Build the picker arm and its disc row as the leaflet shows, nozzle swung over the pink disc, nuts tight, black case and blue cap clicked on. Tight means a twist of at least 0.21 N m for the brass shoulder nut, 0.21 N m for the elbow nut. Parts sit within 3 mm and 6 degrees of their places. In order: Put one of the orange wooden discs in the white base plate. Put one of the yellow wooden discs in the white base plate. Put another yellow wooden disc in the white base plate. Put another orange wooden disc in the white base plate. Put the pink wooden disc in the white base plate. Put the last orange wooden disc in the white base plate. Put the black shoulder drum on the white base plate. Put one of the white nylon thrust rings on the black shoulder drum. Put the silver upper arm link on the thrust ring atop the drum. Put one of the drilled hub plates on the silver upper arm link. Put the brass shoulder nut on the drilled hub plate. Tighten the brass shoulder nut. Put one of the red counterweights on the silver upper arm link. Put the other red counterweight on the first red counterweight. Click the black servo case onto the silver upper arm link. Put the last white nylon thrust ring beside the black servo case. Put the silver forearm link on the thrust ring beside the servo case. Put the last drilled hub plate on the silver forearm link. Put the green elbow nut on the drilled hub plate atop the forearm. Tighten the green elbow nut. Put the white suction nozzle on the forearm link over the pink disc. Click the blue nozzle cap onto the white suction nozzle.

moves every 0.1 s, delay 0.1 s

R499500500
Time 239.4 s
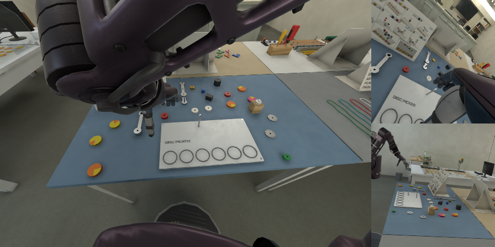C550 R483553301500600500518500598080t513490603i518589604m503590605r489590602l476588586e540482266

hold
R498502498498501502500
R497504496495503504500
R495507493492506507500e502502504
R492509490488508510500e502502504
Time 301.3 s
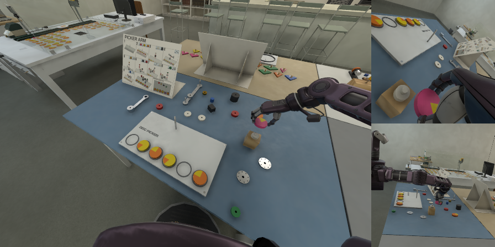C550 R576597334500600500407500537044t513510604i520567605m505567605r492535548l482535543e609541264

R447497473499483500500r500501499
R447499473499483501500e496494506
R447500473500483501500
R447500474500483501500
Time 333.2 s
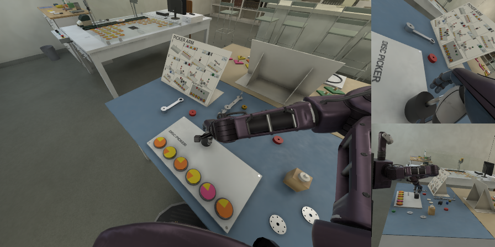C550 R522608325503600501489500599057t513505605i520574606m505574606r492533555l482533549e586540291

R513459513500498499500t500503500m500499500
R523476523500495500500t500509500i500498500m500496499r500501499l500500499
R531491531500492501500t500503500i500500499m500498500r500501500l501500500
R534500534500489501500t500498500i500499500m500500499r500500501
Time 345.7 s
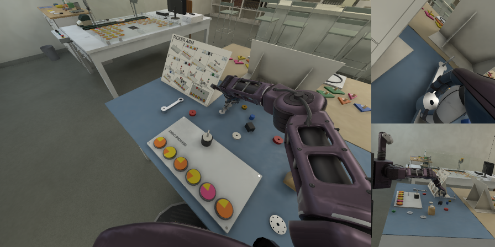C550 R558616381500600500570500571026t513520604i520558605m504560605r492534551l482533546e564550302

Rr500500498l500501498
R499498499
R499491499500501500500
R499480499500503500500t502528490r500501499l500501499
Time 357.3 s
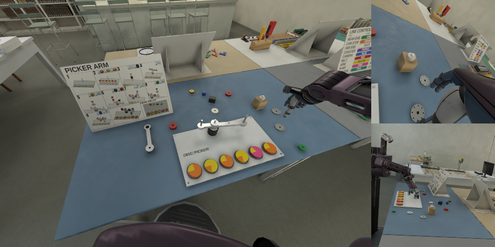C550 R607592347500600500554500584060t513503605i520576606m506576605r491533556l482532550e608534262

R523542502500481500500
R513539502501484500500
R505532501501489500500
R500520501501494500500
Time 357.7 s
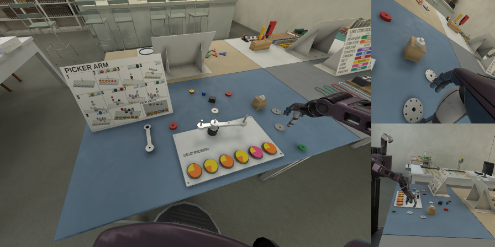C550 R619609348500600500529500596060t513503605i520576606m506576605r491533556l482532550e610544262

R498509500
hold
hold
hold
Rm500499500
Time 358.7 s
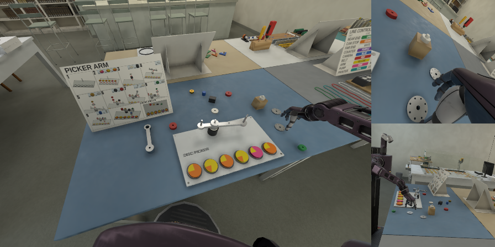C550 R619613349500600500526500597058t513495605i516585605m504547590r491533556l482532550e610547263

Ri498502499
Rm500499494
Rm500500496
Rt500503501i500498501
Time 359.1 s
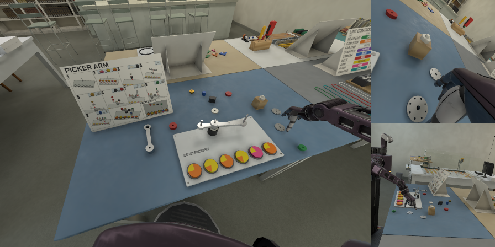C550 R619613349500600500526500597059t513490603i513587605m505536566r491533556l482532550e610547263

R499504500t500509499i499491497
R499512500t500510498i500489494
R499516500t500509496i500495496
R499516499t500506496i500499498
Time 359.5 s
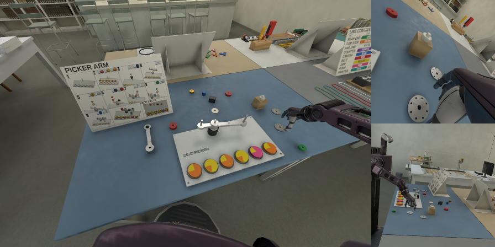C550 R619615349500600500526500597046t513498603i512577603m505537563r491533556l482532550e610548264

R498513499t500509499i500493500m500500498r500501499l500500499
R498513499t500501497i500497495m500500499l500501500e498503505
R499512500t500502499i500499500
R499512500t500506498i500496500m500500499r500500499l500500499
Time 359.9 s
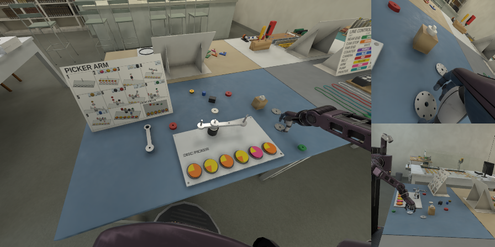C550 R619621349500600500526500597036t513506600i513573601m505537562r491534555l482533549e609550265

R499510499t500501495i500498494m500500501r500500501l500500501
R499508499t500500494i500499494
R499509499t500499495i500499494
R499507499t500502497i500497497
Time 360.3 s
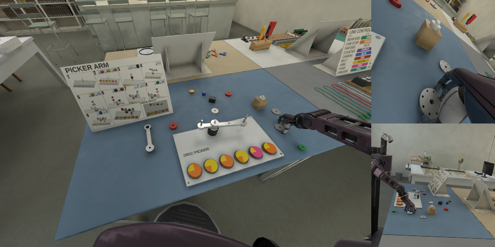C550 R620626349500600501526499597032t513508594i513570594m505537562r491534555l482533550e608552267

R499506499t501505498i501496498
Ri501496499
Rt501504499i501495500
Ri500497500l501500499
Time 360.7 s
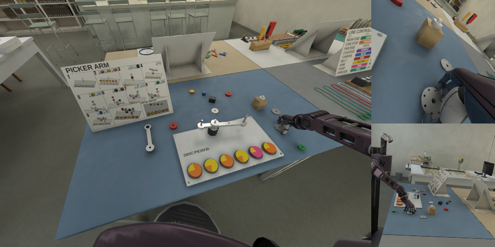C550 R620627349500600500526500597027t513512590i513567591m505537563r491534556l482533551e608553267

R499504500t501509499i501491498m500500498r500500498l501500498
Rt501515497i502485496m500500497
R499502500t502517496i503483494r500500497l500500498
R499499500t502517496m500500497l500500498
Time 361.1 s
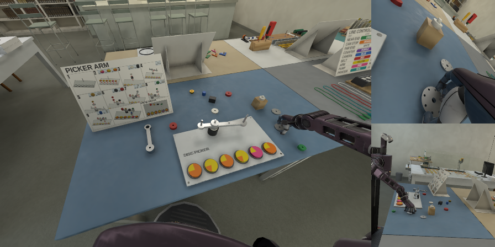C550 R620627349500600501526500597025t513513590i513566591m505537561r491534554l482533549e608553267

R499495500t502518496i503483495r500500498
R499490500m500500497r500500498l501500498
R499484499t501518494r500500498
R499478499
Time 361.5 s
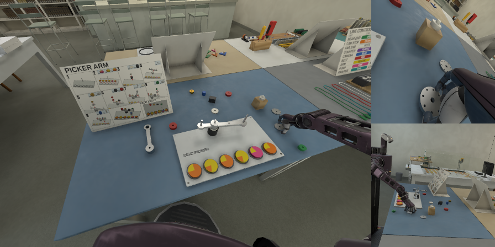C550 R619625349500600500526500597024t513514591i514565591m505537558r492534552l482533547e608552266

R499481499i502483493m501500498r500500498l500500498
hold
hold
Rm500500498r500501498l500501499
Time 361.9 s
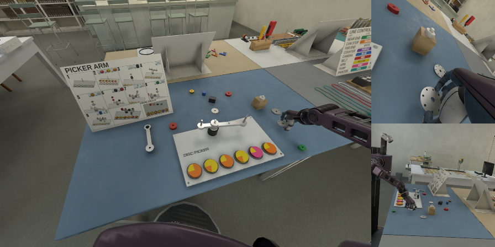C550 R619619349500600500526500597024t512515591i514566592m505537556r492534550l482533545e609549264

hold
R498495499
R497484499500498500500t502517495m500501499r500501499l500501499
R495471499500497500500
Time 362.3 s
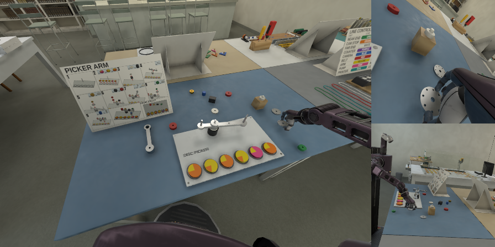C550 R619618349500600500526500597024t513515591i513566592m506537553r492535548l482534544e609549264

R490460498500494500500e504484489
R482455497501492500500e504481488
R472455497501491501500e503481488
R464461496501490501500
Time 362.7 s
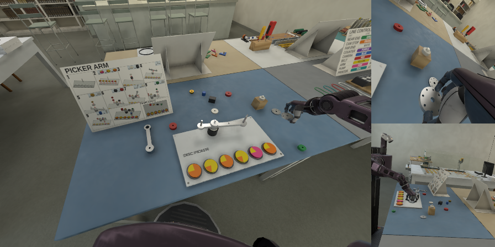C550 R614602348500600501517499599024t513514591i513566592m506538553r492535547l482535543e611543260

R456468495501489501500
R451476494501489501500
R448484494501490502500
R446490494501490502500e497492504
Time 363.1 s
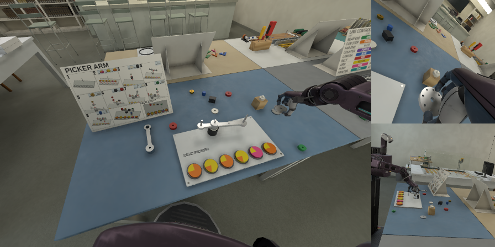C550 R597590346498600503502497600024t513514591i513566592m506538553r492535547l482535543e612538257

R445495494500489502500e496492506
R444497494500489501500e495493509
R445499494501489501500e494495512
R444500494501489502500e492495515
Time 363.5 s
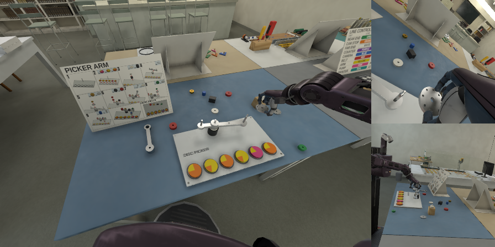C550 R575588344496600503487496599024t513514591i513566592m506538553r492535547l482535543e610535259

R445501494501490502500
R445502494501489502500
R445503494501489502500
R447506494500490502500
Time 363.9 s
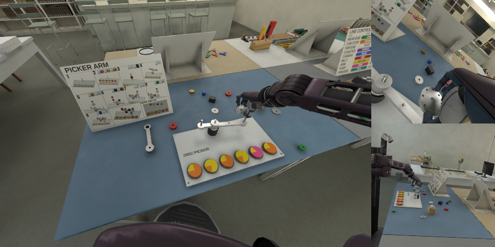C550 R555588341494600504475494597024t513514591i513566592m506538553r492535547l482535543e606533266

R452508495500491502500e485499523
R460511496500492501500
R471513496501494501500
R482514497501496501500
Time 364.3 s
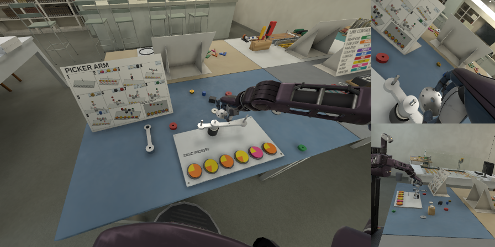C550 R535593339491600503461494592024t513514591i513566592m506538553r492535547l482535543e600533276

R492508498
hold
hold
R499504500499500501500
R499509500
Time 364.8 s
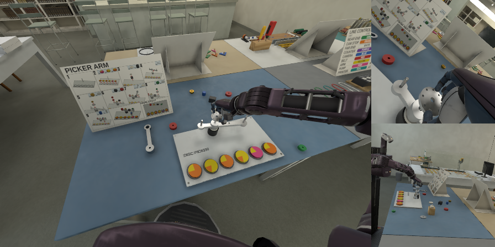C550 R532596338490599504459493591024t513514591i513566592m506538553r492535547l482535543e598535278

R499510500
R499508499
R499506499
R499504499
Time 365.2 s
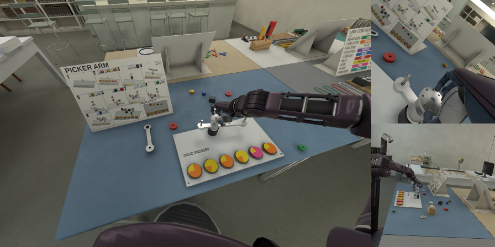C550 R531599339489599503459493591024t513514591i513566592m506538553r492535547l482535543e598538279

R499502500
R499502499
hold
hold
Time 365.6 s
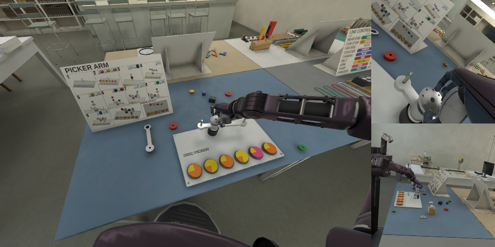C550 R532601339489599503459493591024t513514591i513566592m506538553r492535547l482535543e599539279

hold
R498504500
R498509500
R499510499
R499507499t501513496i502486495
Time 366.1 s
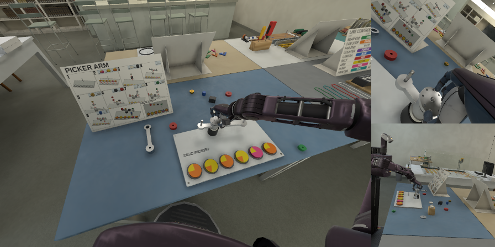C550 R531603339489599503459493591024t513514591i513566592m506538553r492535547l482535543e598540279

R499504499t500504499i500495499
R499502499t500499500i500501500
Rt499497500i500503500
Rt499495501i500506501
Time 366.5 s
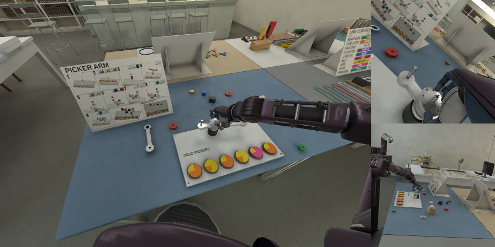C550 R532605338489599503459493591025t513514591i513566592m506538553r492535547l482535543e598542280

R499500500t500489508i500513510m500499504r500498502l500498502
Rt500489509i500510509m500500505r500499505l500498504
Ri500505505m500500505r500499505l500499503
Rt500497502m500500505l500500502
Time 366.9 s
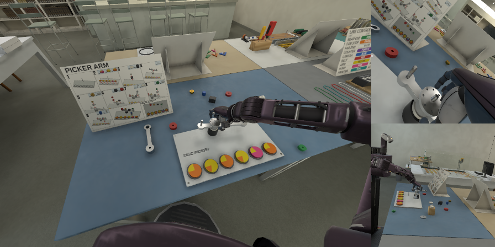C550 R532605339489599503459493591038t512506596i513577599m506537555r492534549l482534544e598542280

Ri500499500m500499504r500500502l500500501
R498492499m499499503r500500502l500500501
R499479499l500500501e499483497
R505467502500501500500t500505495i500490491m500500501r500500502l501500503
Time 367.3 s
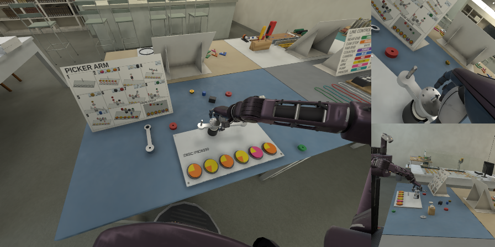C550 R531604338489599503459493591043t513501600i513578601m505536561r492534553l482533547e598541279

R517461506500503499500t500505494
R530466511500506499500t500505494i500497494
R541477515499509498500t500504495i500499497
R548486519499512498500t500504496i500499499
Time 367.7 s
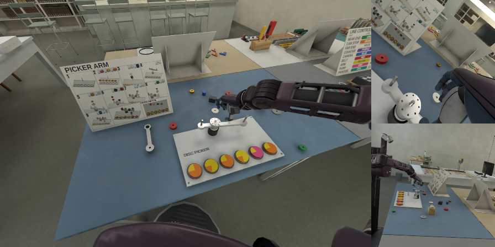C550 R538590341490599503463493593033t513506594i513569593m505536562r492534555l482533550e601532275

R550492519499512497500t500502498i500501500
R551496519499512497500t500505499i500497499r500500499e505499492
R551498519499513497500t500501500i500499500r499500500
R550499520499513498500t500503500i500495499r500500499
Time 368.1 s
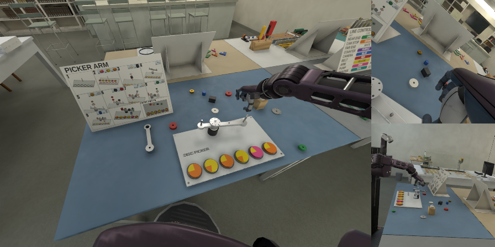C550 R559586349493600503478496598029t513510591i513569592m505536562r492534555l482533550e603532270

R551501519499513498500t500499500i500501500r500500501
R551503520499513497500i500501500
R550506519499513497500e496505509
R546510518499513497500e494505511
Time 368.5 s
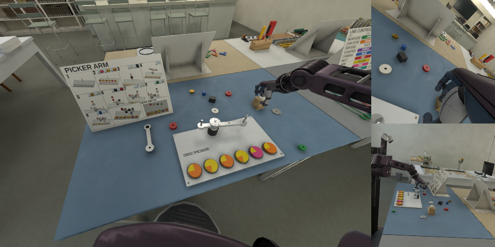C550 R577586357496600502494498600027t513512591i513566591m505536562r492534555l482533550e604534270

R541516516499512498500
R530520512499510498500
R518522507499508498500
R507517503500505498500
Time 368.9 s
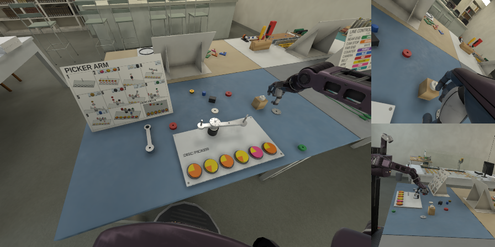C550 R597593364499600500513500599028t513511591i513567591m505536562r492534556l482533550e601537275

hold
hold
hold
hold
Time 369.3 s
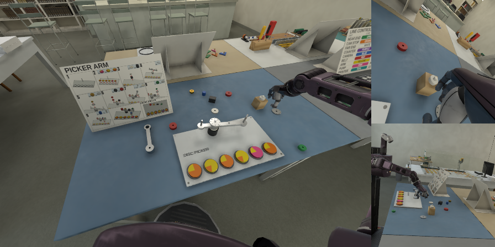C550 R599598365500600500517500599028t513511591i513567591m505536562r492534556l482533550e600539277

hold
B501497506
B502493516
B504488528
B507483539
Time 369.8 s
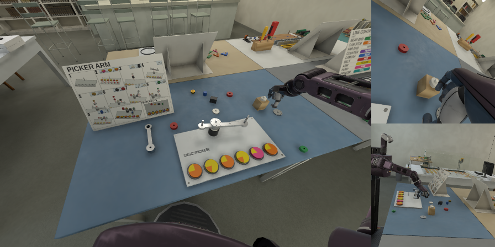C550 R599597365500600500517500599028t513511591i513567591m505536562r492534556l482533550e601539277

B509479549
B510475558
B511473565
B513470572
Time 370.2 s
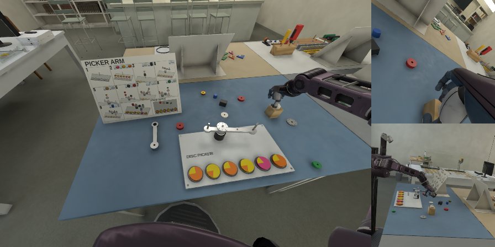C550 R599598365500600500517500599028t513511591i513567591m505536562r492534556l482533550e600539277

B514468576
B514466580
R500500500 B514466581
B514467580
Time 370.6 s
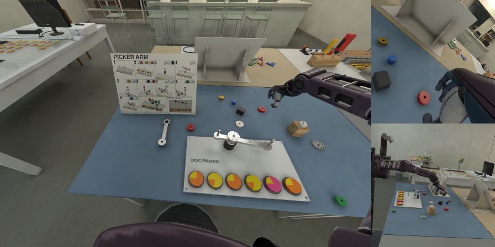C550 R599597365500600500517500599028t513511591i513567591m505536562r492534556l482533550e601539280

B514468577
B513469572
B512471567
B510475560
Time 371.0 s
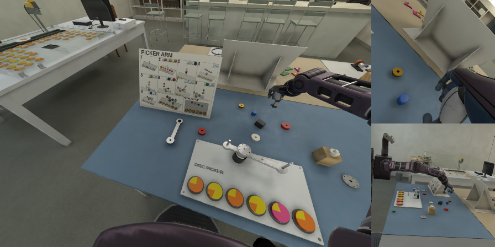C550 R599598365500600500517500599028t513511591i513567591m505536562r492534556l482533550e600539280

B509479550
B507483540
B505487530
B503492519
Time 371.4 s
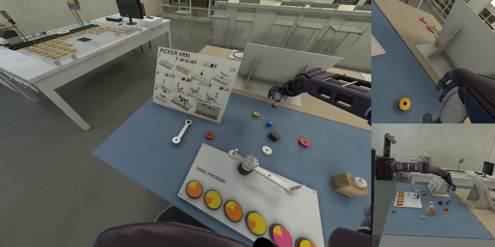C550 R599598365500600500517500599028t513511591i513567591m505536562r492534556l482533550e600539278

hold
hold
R498500499 B500500500
R498506498
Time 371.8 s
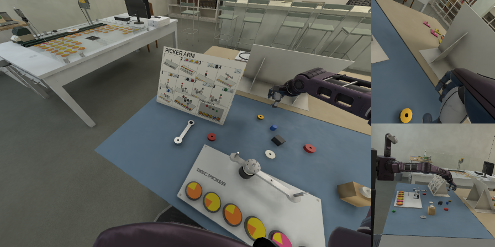C550 R599597365500600500517500599028t513511591i513567591m505536562r492534556l482533550e600539277

R499514497
R499522497
R499525498
R499522499
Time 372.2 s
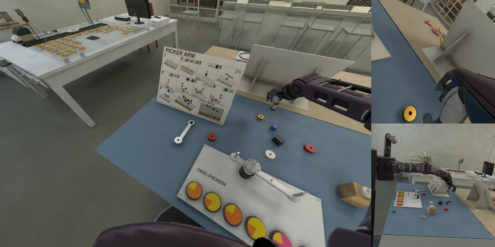C550 R599603365500600500517500599028t513511591i513567591m505536562r492534556l482533550e601542277

R499518499
R498510499
hold
hold
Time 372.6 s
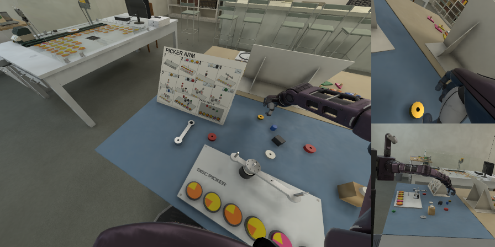C550 R599610365500600500517500599028t513511591i513567591m505536562r492534556l482533550e600546278

R499499499
hold
R499500499500501500500i500501502m500500501
Rt501497506i501506508m499501510
Rt503489512i502513512m499508527
Rt499483512i505519510m499532539
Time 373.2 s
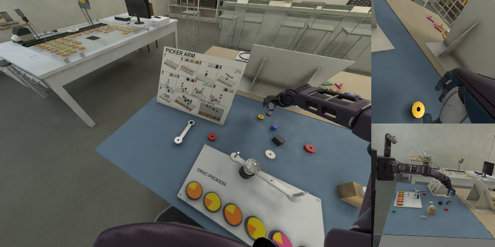C550 R599611365500600500518500598030t513510592i513570595m505536565r492534556l482533550e600546278

Rt500483506i505511505m501550531
Rt499490501m501538515
Rt500495499i503501499m501522501
Rm500510500
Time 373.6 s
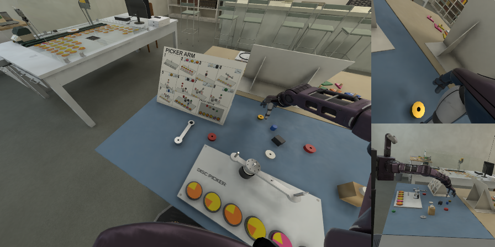C550 R599611365500600500518500598078t513491604i518585606m505579606r492534556l482533550e600546278

Rm500507500
Rt499505501i501500500m500495500
R500501499t500516501i500490500m500489500
R500504498m500489500
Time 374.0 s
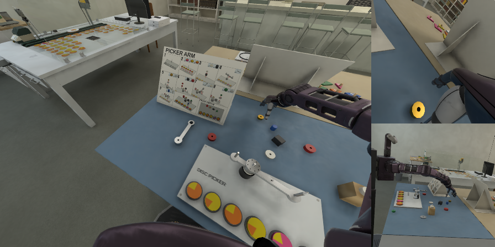C550 R599611365500600500518500598080t513490603i520585605m505589606r492534556l482533550e600546278

R500507498t500512500i500493499m500488500
R499507498t500505500i500492499m500489500
R499507499t500506500i500497500m500495500
R499506499t500504500i500496500m500496500
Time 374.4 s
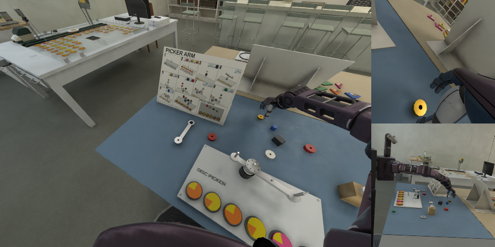C550 R599613364500600500518500598053t513507605i520573606m505572605r492534556l482533550e600547278

R499506500i500499500m500499500r500500499
R499505500t500507499i500496499m500495499r500500498l500500499
R499505499t500501500i500499500m500499500r500500499l500499500
R499505499i500498500
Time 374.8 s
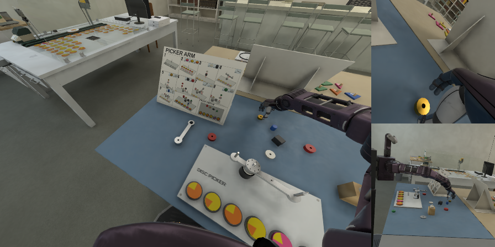C550 R599616364500600500518500598044t513512604i520569605m505568605r492534555l482533550e600549279

R499505499r500500501
R498505499i500499500e499500502
R499505499
R499504499t500503500i500496500m500496500
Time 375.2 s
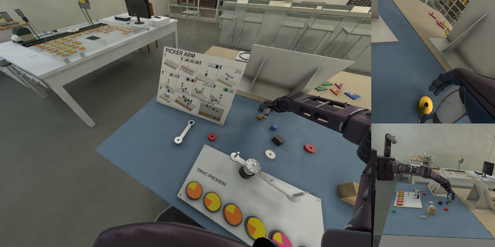C550 R599618364500600500518500598043t513512604i520568605m505567605r492534555l482532550e599550279

R499505499t500505500i500495500m500495500
R499506499i500495500m500495500
Rt500504500i500495500m500495500
Rt500504500i500495500m500495500
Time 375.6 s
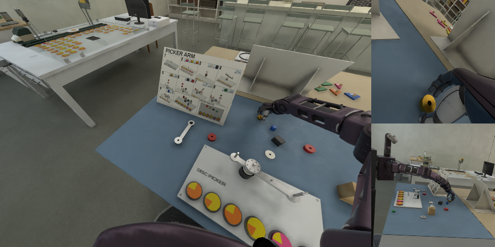C550 R599622364500600500518500598035t513515605i520563605m505563605r492534555l482532550e599551280

Rt500504500i500495500m500495500
Rt500504500i500495500m500495500
Rt500504500i500495500m500495500
Rt499500500i500495500m500500499
